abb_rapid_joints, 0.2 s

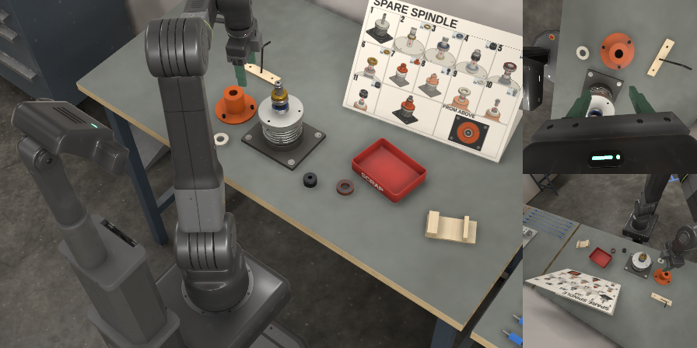R joints -38 25 82 0 74 103, 470 233 181, 0 0 -100, 91 42 0, 70. Torso joints 421. Base. Camera -405 -671 1349, 43 45 -78, 64 -77 -9
MoveAbsJ [-37.7,24.6,81.6,-0.3,73.8,102.9], vmax, fine, tool0;
g_MoveTo 69.9;
Set_torso [421.0];
Set_base [0.0,0.0,0.0];

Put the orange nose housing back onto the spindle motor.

MoveAbsJ [-39.9,27.7,80.8,0.1,71.4,80.8], vmax, fine, tool0;
